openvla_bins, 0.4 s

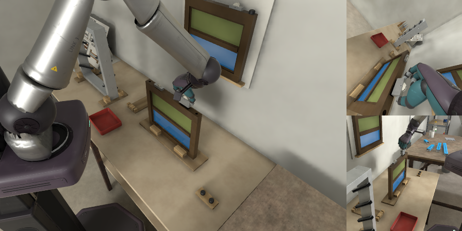R 46 -67 851, 17 54 82, -67 -55 50, 30, tips 12 14 124, 16 74 126, 7 45 62, -10 43 56, -22 42 51. Camera 845, 0 -73 -68

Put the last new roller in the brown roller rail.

129 130 130 128 127 129 40 129 128 128 128 128 128 128 128 128 128 128 128 128 128 128
